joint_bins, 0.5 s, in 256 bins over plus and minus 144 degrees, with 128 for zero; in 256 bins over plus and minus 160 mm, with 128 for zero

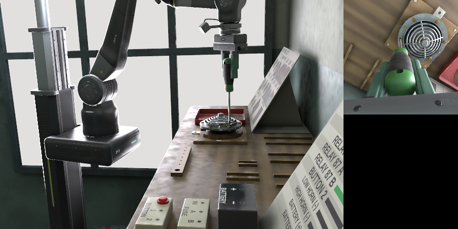R joints 3 34 62 0 84 126, 608 -94 220, 1 0 -100, -77 63 -1, 31. Torso joints 424. Base. Camera 893 -1253 378, -38 90 -23, 92 38 -4

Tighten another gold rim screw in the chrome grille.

128 128 128 128 128 160 50 128 128 128 128
